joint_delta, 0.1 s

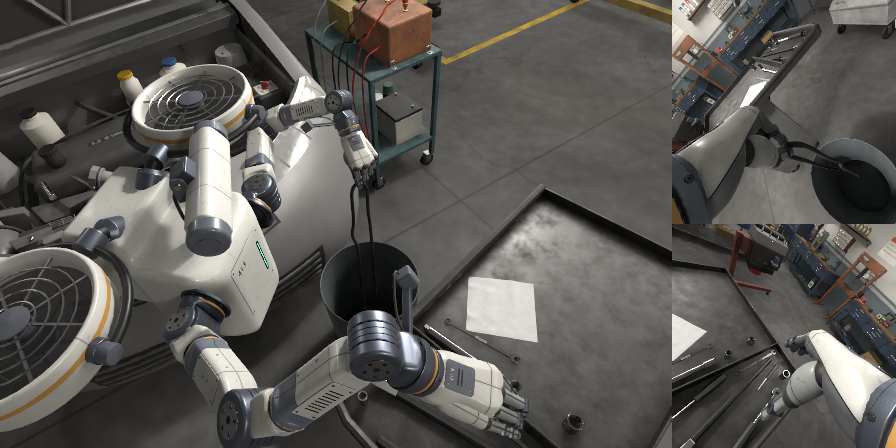R joints 111 34 -60 59 -110 93 -157, 572 -218 1119, 10 10 -99, 100 0 10, 96, tips 15 -12 123, 21 106 124, 4 106 125, -13 107 122, -28 104 102. L joints 91 116 -68 117 131 -82 -46, 264 341 942, 5 -6 -100, -62 78 -8, 0, tips 15 -42 124, 17 -52 125, 6 -45 63, -10 -43 56, -22 -42 51. Torso joints 428. Camera 512 -434 1744, -26 59 -76, 96 26 -12

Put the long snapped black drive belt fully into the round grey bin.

L440475427514435551491501t506457472i511544470m500500500r499501500l500500500
